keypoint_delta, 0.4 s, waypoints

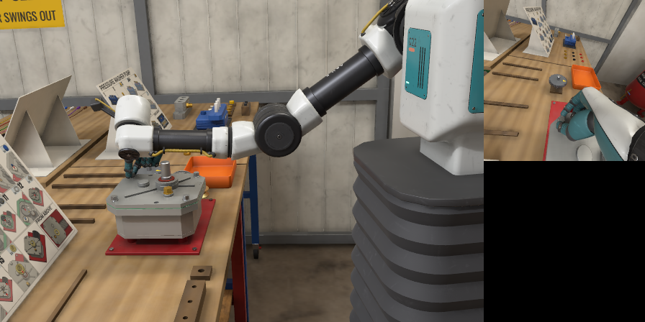R -292 424 1190, -37 92 14, 36 0 93, 2, tips 15 35 124, 15 61 125, 6 44 74, -10 40 66, -22 39 60. Base. Camera 1442, -1 32 95, 100 4 0

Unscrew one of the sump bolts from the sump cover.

R501499519507502467490502461t501515494i503480493m500500497r500500497l501500498 B500500501
